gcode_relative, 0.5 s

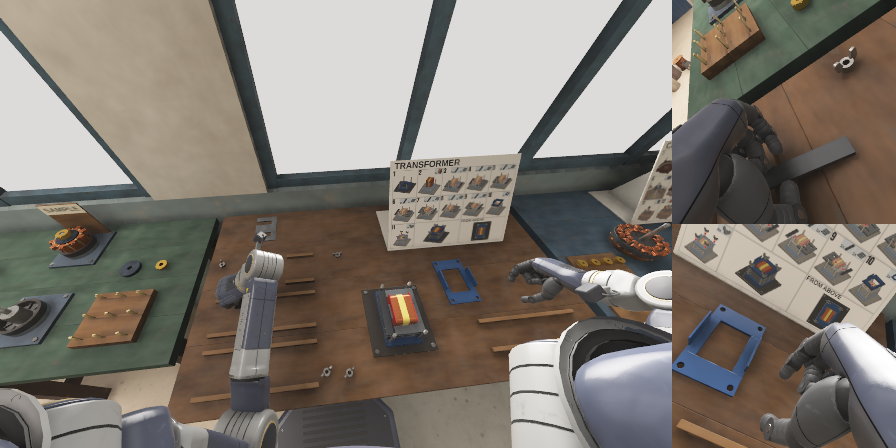R 307 -500 917, 1 19 -98, 100 -1 1, 24, tips 15 20 124, 15 74 125, 6 44 74, -10 41 66, -21 39 59. L 414 239 816, 11 2 -99, -1 -100 -2, 17, tips 17 -25 106, 17 -69 108, 6 -44 74, -10 -40 66, -22 -39 60. Base. Camera 109 -10 1455, 65 -7 -76, -10 -99 0

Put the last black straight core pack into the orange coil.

T2 G91 G1 X-26.4 Y0.4 Z31.1 A0.5 B4.3 C-0.9 S16.8
